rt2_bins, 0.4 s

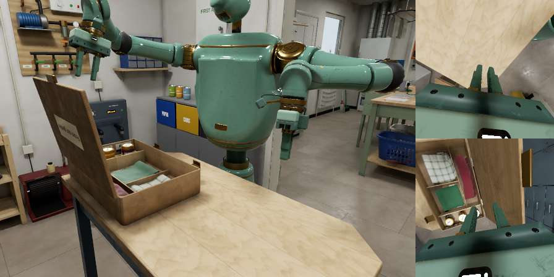R 600 -209 379, 33 9 -94, 93 -18 31, 35. L 385 360 182, 17 2 -98, -98 -10 -17, 13. Base. Camera 1068 577 438, -78 -55 -30, -58 82 1

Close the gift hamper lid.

0 159 141 152 133 117 130 174 128 128 128 128 128 128 224 128 128 128
